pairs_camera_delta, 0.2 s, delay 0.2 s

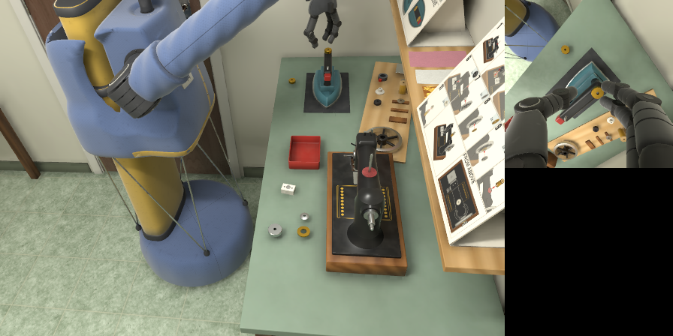R 257 -477 1633, 9 71 70, 81 -46 36, 40, tips 0 -32 177, 15 31 178, -15 31 178. Base. Camera 1801, -9 -71 -70

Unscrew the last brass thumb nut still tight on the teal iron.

position x=+9 y=+0 z=-1 rotation rx=+0.0 ry=+1.9 rz=+1.6 grip=-1 thumb thumb_x=+0 thumb_y=-1 thumb_z=+0 index index_x=+0 index_y=+0 index_z=+0 middle middle_x=+0 middle_y=+1 middle_z=+0 | base forward=+0 left=+0 turn_left=+0.0
